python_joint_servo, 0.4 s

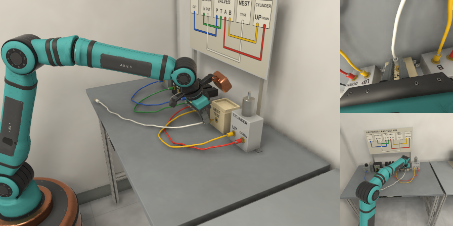R joints 29 17 85 12 57 -30, 818 -374 53, 39 -2 -92, 5 100 0, 13. Camera 309 -1165 558, 37 81 -45, 90 -43 -4
arm.servo_j([0.504, 0.294, 1.491, 0.206, 0.995, -0.532])
arm.gripper.move(0.013)

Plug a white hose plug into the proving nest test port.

arm.servo_j([0.506, 0.306, 1.482, 0.220, 0.996, -0.576])
arm.gripper.move(0.000)
